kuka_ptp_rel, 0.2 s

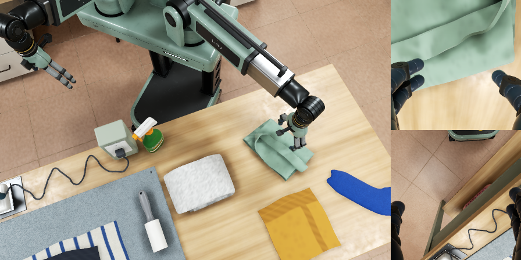R joints 0 113 4 0 -113 -90, 440 -170 1136, 0 0 -100, 0 100 0, 126, tips 0 -75 146, 12 74 147, -12 74 147. L joints 68 88 102 0 -88 -20, 244 655 953, 0 0 -100, -67 -74 0, 86, tips 0 55 146, 12 -47 147, -12 -49 147. Torso joints 707. Camera 700 507 2008, -30 -16 -94, -41 91 -2

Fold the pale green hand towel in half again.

L: PTP_REL {A1 -0.95, A2 0.71, A3 -8.7, A4 0.03, A5 -0.82, A6 -15.38}
L: GRIP(77.1)
L: SET_thumb({thumb_x 0.0, thumb_y -3.9, thumb_z 0.0})
